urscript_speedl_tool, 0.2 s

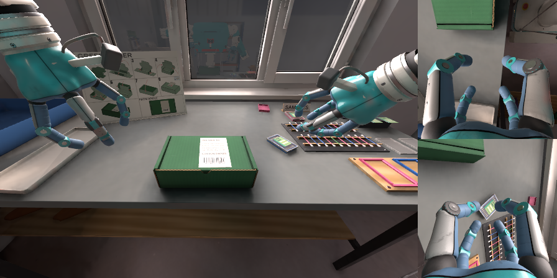R 225 148 282, -26 77 58, 75 -22 63, 34, tips 0 -24 123, 24 0 123, 0 24 123, -24 0 124. L -195 132 214, 12 99 12, 71 0 -71, 62, tips 0 38 123, 38 0 124, 0 -38 124, -38 0 123. Base. Head 0 35. Camera 1041, 0 57 82, 100 0 0

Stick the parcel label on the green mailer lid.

speedl(in_tool([0.000, 0.000, 0.000, 0.00, 0.00, 0.00]), a=5) # right
rq_move(185) # right
set_thumb([0.000, 0.000, 0.000]) # right
set_index([0.000, 0.000, 0.000]) # right
set_middle([0.000, 0.000, 0.000]) # right
set_ring([0.000, 0.000, 0.000]) # right
speedl(in_tool([-0.018, -0.006, -0.007, 0.00, 0.02, -0.01]), a=5) # left
rq_move(129) # left
set_thumb([0.000, 0.000, 0.000]) # left
set_index([0.000, 0.000, 0.000]) # left
set_middle([0.000, 0.000, 0.000]) # left
set_ring([0.000, 0.000, 0.000]) # left
set_base([0.000, 0.000, 0.00])
set_head([0.00, 0.00])
